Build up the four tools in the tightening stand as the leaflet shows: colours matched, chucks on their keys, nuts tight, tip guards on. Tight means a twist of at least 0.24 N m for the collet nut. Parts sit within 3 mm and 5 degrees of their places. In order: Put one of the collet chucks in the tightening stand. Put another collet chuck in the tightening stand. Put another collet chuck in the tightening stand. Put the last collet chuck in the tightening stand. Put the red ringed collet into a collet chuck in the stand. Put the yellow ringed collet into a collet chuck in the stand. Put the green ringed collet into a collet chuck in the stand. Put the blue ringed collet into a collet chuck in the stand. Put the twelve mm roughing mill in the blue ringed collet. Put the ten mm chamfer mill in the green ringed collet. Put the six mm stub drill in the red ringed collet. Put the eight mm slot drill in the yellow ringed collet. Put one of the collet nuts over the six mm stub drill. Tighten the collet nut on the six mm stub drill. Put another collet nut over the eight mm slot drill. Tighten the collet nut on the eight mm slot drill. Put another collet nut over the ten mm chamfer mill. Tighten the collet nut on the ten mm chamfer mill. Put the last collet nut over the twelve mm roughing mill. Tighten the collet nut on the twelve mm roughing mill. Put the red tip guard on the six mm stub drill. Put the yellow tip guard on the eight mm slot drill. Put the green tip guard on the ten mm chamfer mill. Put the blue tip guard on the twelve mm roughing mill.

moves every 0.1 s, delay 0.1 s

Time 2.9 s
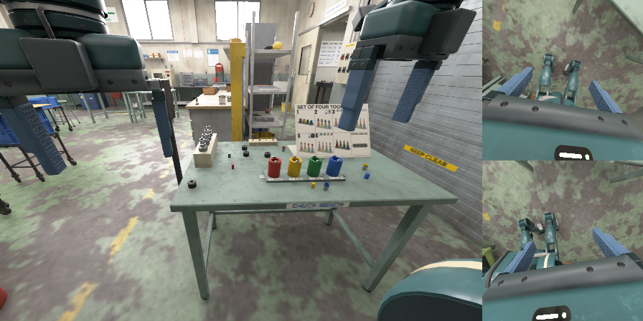C528 R550519313500600500593500538110e607496275 L460526298500600500593500537110e403506263 E478528

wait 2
R502500501500501500500
R506501502500502501500
R510502503501503502500e507506495
R513504503501504503500e509508493
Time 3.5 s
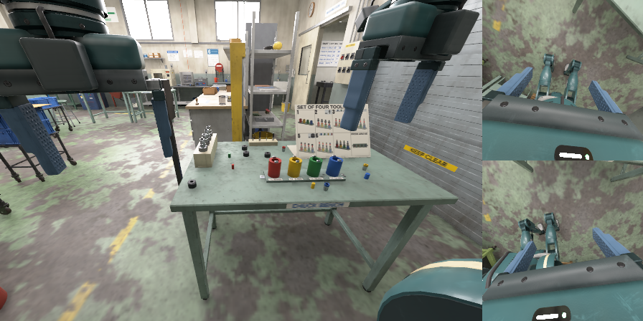C528 R553520314498600500594502535110e608497274 L460526298500600500593500537110e403506263 E478528

R516505504501504504500e511510492
R519506505500505504500e513513493
R521508506500506504500e514516493
R522511506500507505500e515519492
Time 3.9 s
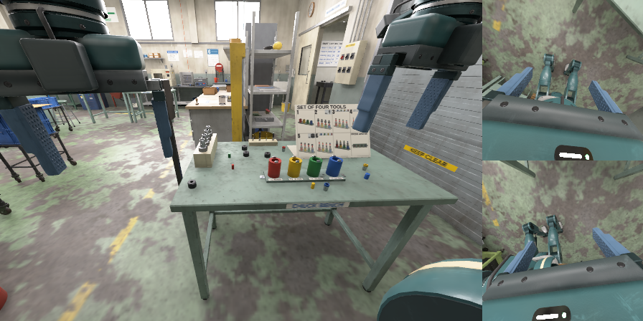C528 R561523317491600501596508527110e614503271 L460527298500600500593500537110e403506263 E478528

R523514506500506506500e516522492
R523517507499506507500e516525494
R521520508499505507500e515528497
R519523509498504507500e513529499
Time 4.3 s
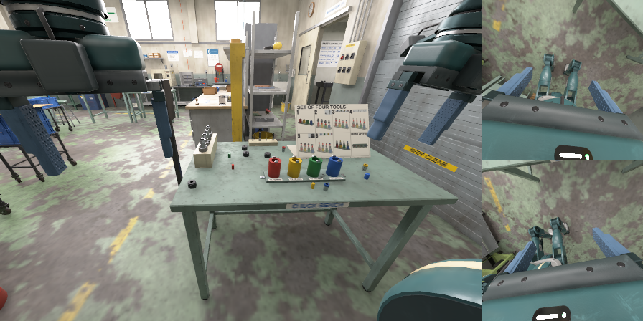C528 R570530319482598501596518519110e621514268 L460527298500600500593500537110e403506263 E478528

R515526509498503507500e511530502
R511528510498501506500e510531505
R505529511498499506500e507531510
R500529512497498505500e504531513
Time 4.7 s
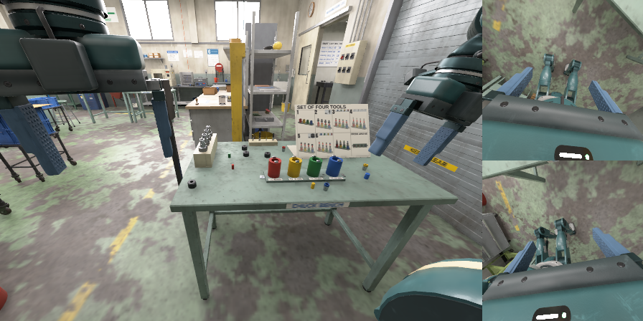C528 R574542324471596498594528517110e625528270 L460527298500600500593500537110e403506263 E478528

R494530513497497504500e501530518
R489529513498495503500e499528520
R484526513499493502500e497524522
R480524512499492501500e493520525
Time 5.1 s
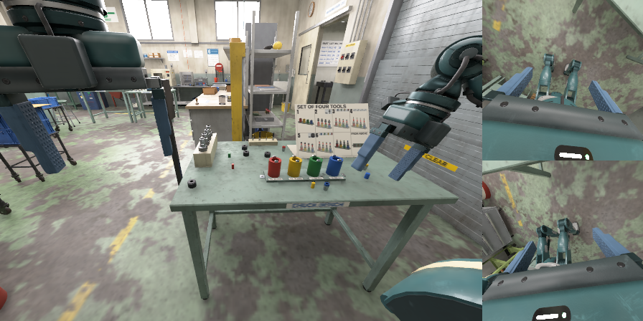C528 R569554330467594492591534524110e624539279 L460526298500600500593500537110e404506263 E478528

R477521512499491500500e491516527
R475518512500491498500e489512527
R474515511502491496500e487506526 Le498497499
R474512509502491495500e487501524 Le500499499
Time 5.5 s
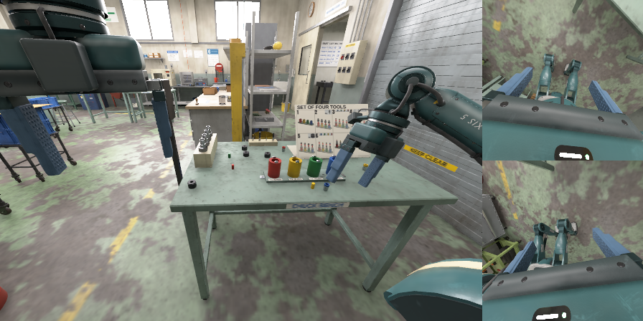C528 R560562334470595488588532534110e620545290 L460527298500600500593500537110e403506263 E478528

R474509509503490494500e484498525
R475508510504490493500e484493525 Le501499500
R479506508504491493500e485491520
R483503506505492493500e487490516
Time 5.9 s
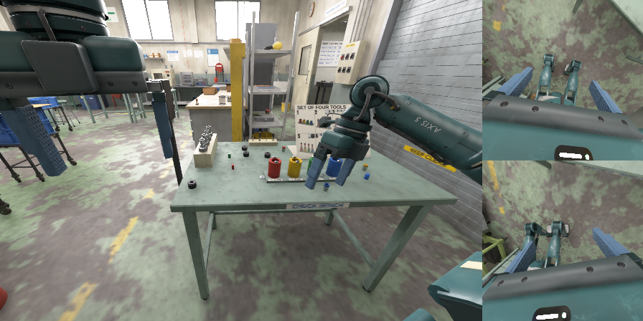C528 R550565338481598490585521548110e614543300 L460527298500600500593500537110e403506263 E478528

R485502505505493493500e486488515
R487501505504494493500e489488512
R490500505504495493500e490488510
R493500505504496494500e491488508
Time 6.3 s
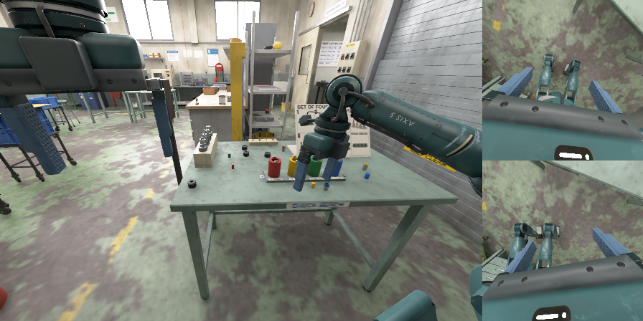C528 R544566340494600496582507557110e608537305 L460526298500600500593500537110e403506263 E478528

R494500503503497495500e493491506
R496499503503498496500e494492504
R497499502502498497500e496494503
R499499501501499498500
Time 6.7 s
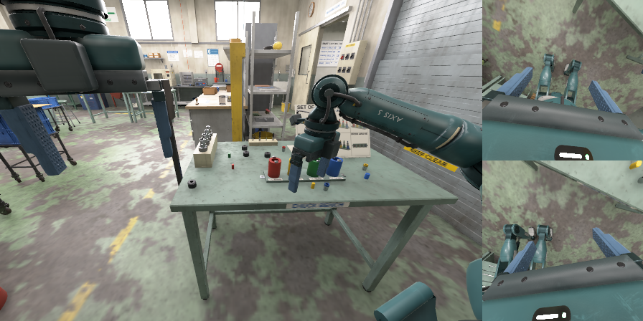C528 R542565341499600499580501560110e606534307 L460527298500600500593500537110e403506263 E478528

hold
hold
hold
R500499500 L500499500
R500495500e500495499 L500495500
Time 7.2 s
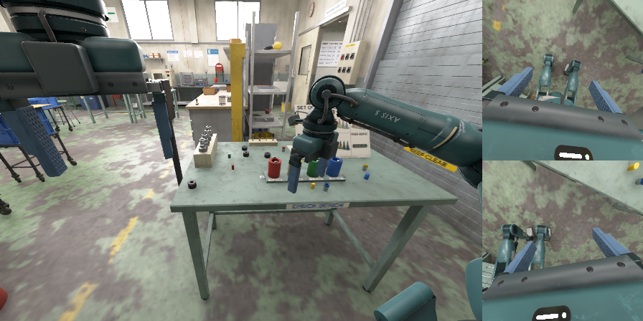C528 R542566341500600499580500560110e606534308 L460527298500600500593500537110e403506263 E478528

R500488500e500488500 L500489500e501491501
R499482500e500482500 L500482500e500483502
R499477500e500477500 L500476500e500477501
R500473500e499475500 L500472500e502475500
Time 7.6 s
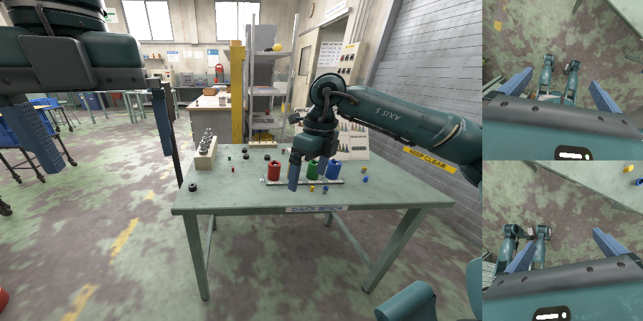C528 R542565341500600499580501560110e605533308 L460526298500600500593500537110e404506263 E478528

R500474500e499477500 L500475500e501477500
R500476500e500478500 L500477500e501478500
R500479500e500479500 L500479500e500479500
R500480500e500480500 L500479500e500479500
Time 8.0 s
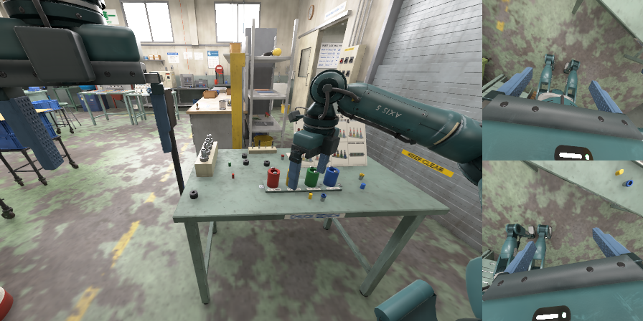C528 R542563341500600499580501560110e605533308 L460525298500600500593500537110e404505263 E478528

R500481500e501480500 L500480500e499480500
R500479500e500479500 L500479500e500479500
R500479500e500479500 L500479500e500479500
R500479500e500479500 L500479500e500479500
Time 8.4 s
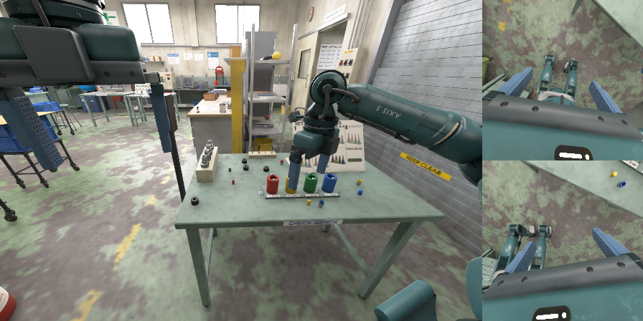C528 R542563341500600499580500560110e605534308 L460525298500600500593500537110e404506263 E478528

R500481500e501479499 L500481500e499480500
R500485500e502481499 L500486500e498482500
R500492500e501488499 L500493500e498489500
L500498500
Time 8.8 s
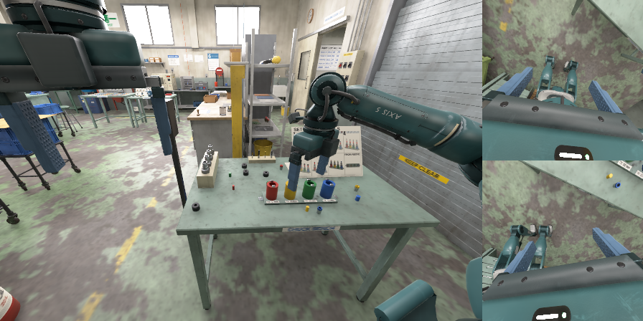C528 R542565341500600499580501560110e605533308 L460526298500600500593500536110e403506263 E478528

hold
hold
hold
hold
B502499499
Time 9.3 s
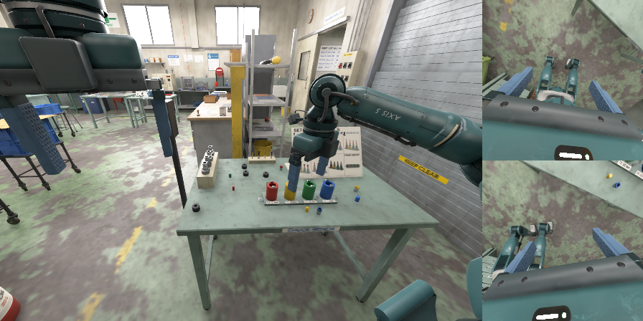C528 R542565341500600499580501560110e605533308 L460526298500600500593500537110e403506263 E478528

B507496497
B514491494
B522486490
B529481487
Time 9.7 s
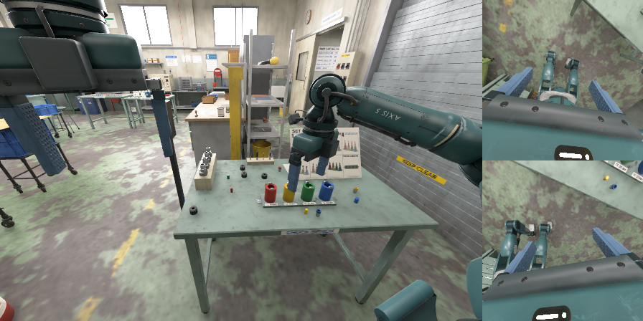C528 R542565341500600500580500560110e606533308 L460526298500600500593500537110e404506263 E478528

B535477484
B540473481
B545470479
B549467477
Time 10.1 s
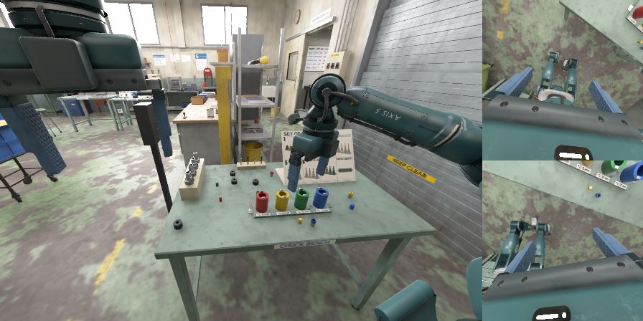C528 R542565341500600500580500560110e606533308 L460526298500600500593500537110e403506263 E478528

B553465476
B556463474
B558461473
B559460473
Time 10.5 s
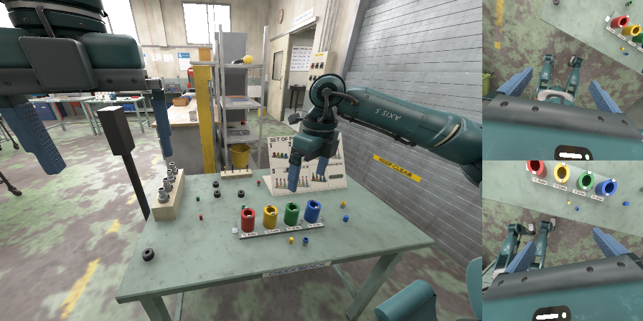C528 R542565341500600499580500560110e606533308 L460526298500600500593500537110e404506263 E478528

B559461473
B558461473
B557462473
B555464475
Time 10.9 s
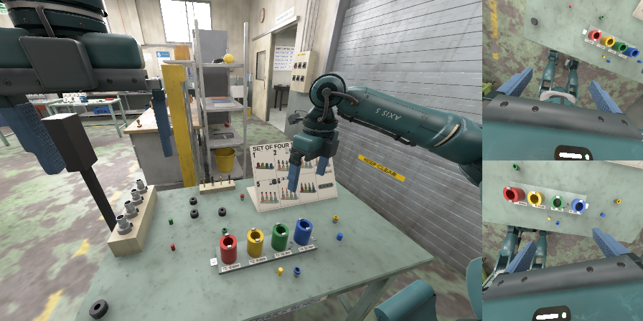C528 R542565341500600499580501560110e604533305 L460526298500600500593500537110e402506258 E478528

B551466476
B547468478
B542472480
B538476483
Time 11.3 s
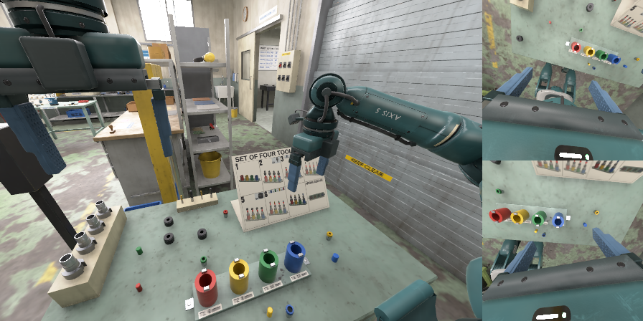C528 R542565341500600499580501560110e605533307 L460526298500600500593500537110e403506263 E478528

B532480486
B525484489
B518488491
B511492495
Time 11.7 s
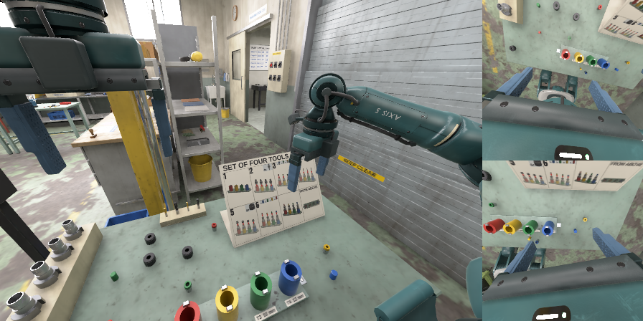C528 R542565341500600499580501560110e605533307 L460526298500600500593500537110e403506263 E478528

hold
hold
hold
hold
